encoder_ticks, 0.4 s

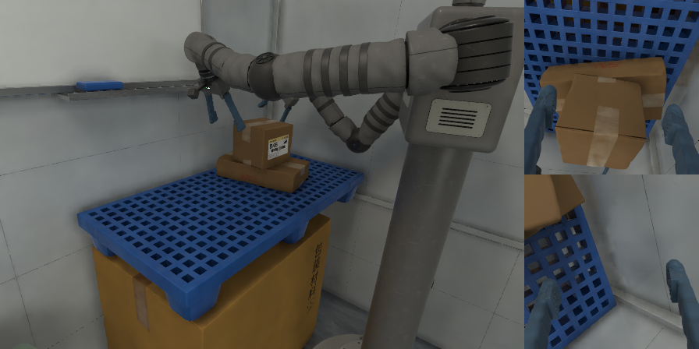R joints 23 15 9 113 47 -125 151, 598 -421 934, 58 -23 -78, 69 -37 62, 124. L joints 77 1 -61 46 -134 115 71, 635 -61 970, -16 -37 -91, 92 -39 0, 124. Camera 184 904 1205, 29 -89 -36, -94 -33 6
2313,2215,2155,3330,2582,630,3761,124,2929,2057,1355,2572,518,3351,2855,124

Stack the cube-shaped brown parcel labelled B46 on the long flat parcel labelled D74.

2322,2220,2153,3319,2574,640,3757,124,2937,2061,1352,2569,522,3360,2848,124
